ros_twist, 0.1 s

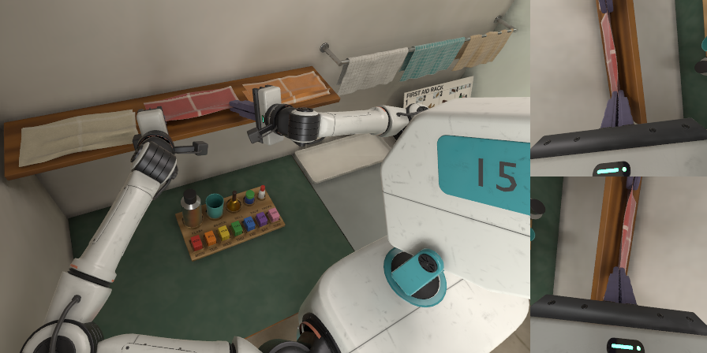R 639 50 1224, 88 17 -45, 46 -2 89, 2. L 648 247 1226, 86 -24 -45, -46 2 -89, 2. Base. Camera 39 354 1792, 50 -37 -79, -47 -88 12

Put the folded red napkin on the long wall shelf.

right_twist: {linear: {x: -0.027, y: 0.004, z: -0.026}, angular: {x: 0.00, y: 0.05, z: 0.01}}
right_gripper: {position: 0.000}
left_twist: {linear: {x: -0.031, y: 0.001, z: -0.025}, angular: {x: 0.00, y: 0.04, z: 0.00}}
left_gripper: {position: 0.000}
cmd_vel: {linear: {x: 0.000, y: 0.000}, angular: {z: 0.00}}
